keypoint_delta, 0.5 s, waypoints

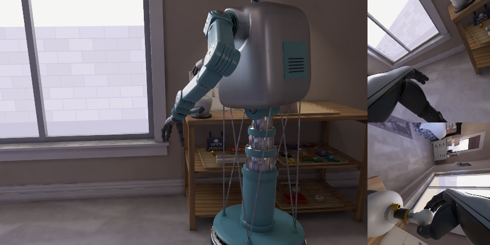R 104 105 1733, -4 76 65, -100 -2 -5, 36, tips 15 20 125, 24 70 125, 6 72 125. L -49 358 1219, 0 100 0, 64 0 -77, 96, tips 15 12 123, 21 -106 124, 4 -106 125. Base. Camera 1097, 0 22 98, 100 2 0

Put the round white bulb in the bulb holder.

R479501501524500487556500510t501507499i499495499m500495499 L500500500 B500500500
